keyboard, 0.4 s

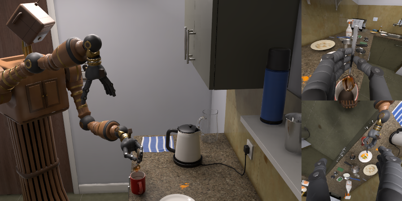R -248 430 1234, 0 100 0, 70 0 72, 126, tips 0 -75 145, 23 74 147, 0 74 147, -23 74 147. L -91 773 1277, 40 17 -90, -91 -1 -41, 4, tips 0 12 145, 23 -7 146, 0 -10 147, -23 -7 147. Camera 986, -1 35 94, 100 3 0

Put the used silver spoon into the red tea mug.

L> f21 w1 x4 middle 0 2 0
